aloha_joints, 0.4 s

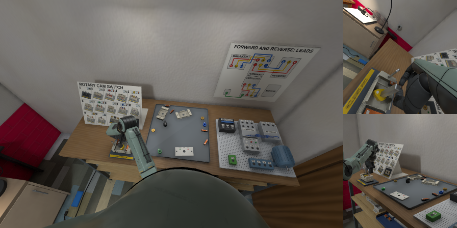R joints -40 12 99 21 -80 -43, 442 417 42, 9 -1 -100, 11 99 0, 0, tips 23 43 129, 24 69 131, 8 52 81, -13 49 72. Torso joints 725. Base. Camera 103 16 833, 60 13 -79, 21 -98 0
[-0.706, 0.215, 1.724, 0.370, -1.401, -0.751, 0.00, 0.023, 0.043, 0.129, 0.024, 0.069, 0.131, 0.008, 0.052, 0.081, -0.013, 0.049, 0.072, 0.725, 0.000, 0.000, 0.000]

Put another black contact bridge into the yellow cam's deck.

[-0.742, 0.176, 1.757, 0.296, -1.331, -0.759, 0.00, 0.024, 0.045, 0.128, 0.025, 0.066, 0.129, 0.008, 0.053, 0.081, -0.014, 0.050, 0.072, 0.725, 0.000, 0.000, 0.000]
